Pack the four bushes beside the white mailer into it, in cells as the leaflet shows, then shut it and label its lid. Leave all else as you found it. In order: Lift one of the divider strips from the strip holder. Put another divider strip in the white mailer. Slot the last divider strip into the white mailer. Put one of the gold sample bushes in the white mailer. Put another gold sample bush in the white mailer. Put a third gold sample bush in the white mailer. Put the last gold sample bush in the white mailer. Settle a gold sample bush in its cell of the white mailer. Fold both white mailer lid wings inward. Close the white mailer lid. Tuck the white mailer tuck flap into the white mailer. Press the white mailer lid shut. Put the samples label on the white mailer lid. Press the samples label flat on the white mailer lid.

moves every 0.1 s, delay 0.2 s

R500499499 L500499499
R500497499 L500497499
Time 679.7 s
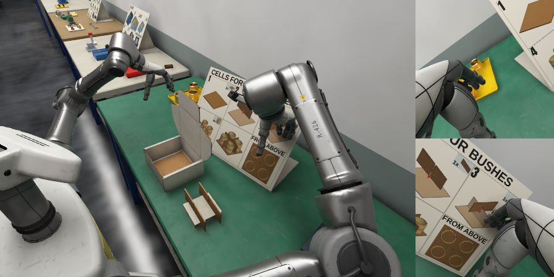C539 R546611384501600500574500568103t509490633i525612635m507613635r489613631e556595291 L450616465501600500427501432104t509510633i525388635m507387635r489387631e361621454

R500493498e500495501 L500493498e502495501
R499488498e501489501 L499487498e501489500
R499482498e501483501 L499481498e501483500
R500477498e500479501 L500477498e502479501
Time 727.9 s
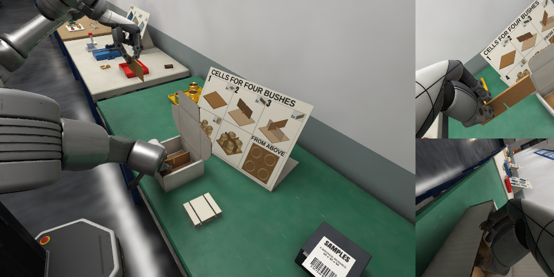C539 R462644393537585538442489581031t515526634i526575636m507574635r489543569e446539296 L438569435501600500416501445000t517459635i526444636m507445635r489454560e374539498

Rr500500501 Lt496488496
Lt496488496
R498496501 Lt496488496
R498488501 Lt496488496
R498481501 Lt496488496
R498477500 Lt496488496
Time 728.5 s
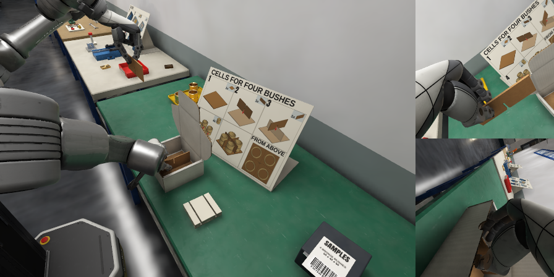C539 R462644393537585538442489581032t515526634i526575636m507575635r489543571e446539296 L439569435501600500416501445000t517459635i526444636m507445635r489454560e374539498

R498472499 Lt496488496
R498464496e488502474 Lt496488496
R499465494501502502500e489509470 Lt496488496
R501476494504505508500e494524469 Lt496488496
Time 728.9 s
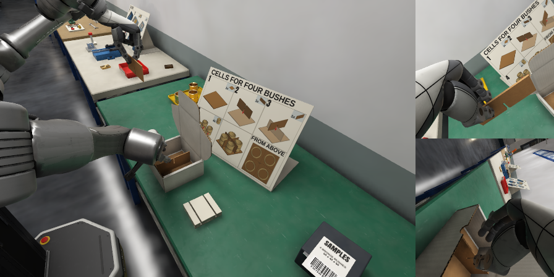C539 R462633393537585538442489581032t515526634i526575636m507575635r489543571e443538289 L438569435501600500416501445000t517459635i526444636m507445635r489454560e374539498

R506489492507509513500e498534471 Lt496488496
R509495490508510515500e498534475 Lt496488496
R511496490508510514500e497530479 L502505497t496488496e501499498
R510497490508509514500e497528482 L505515492t496488496m499507496e502494494
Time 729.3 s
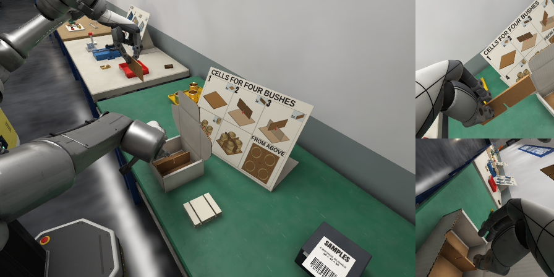C539 R464624390530586541452477585032t515526634i526575636m507575635r489543571e439544277 L438569435501600500416501445000t517459635i526444636m507445635r489454560e374539498

R510498489508509514500e497527484 L510525485501500499500t496488496e506490489
R511498489508510514500e496526485 L516535479501500498500t496488496e516499485
R511498488508510514500e495526485 L519542475t496488496m499506497e526514483
R511499488508510515500e495526486 L520545475500501498500t496488496e530524482
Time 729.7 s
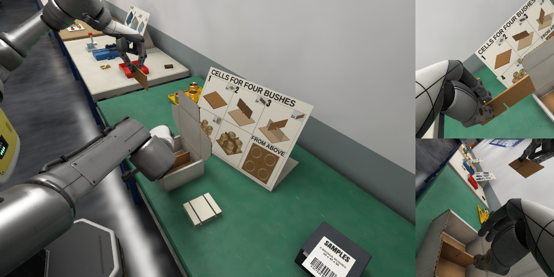C539 R468623385518586547470459586032t515526634i526575636m507575635r489543571e436555268 L442576430502600501416502445000t517459635i526444636m507445635r489454560e375536496

R511499489508510515500e494524488 L520545476t496488496e529526481
R510499490508510514500e494523489 L519544476500501498500t496488496
R509499489508510514500e494521490 L518544475500501497500t496488496
R510499489508510514500e494522490 L518544475t496488496
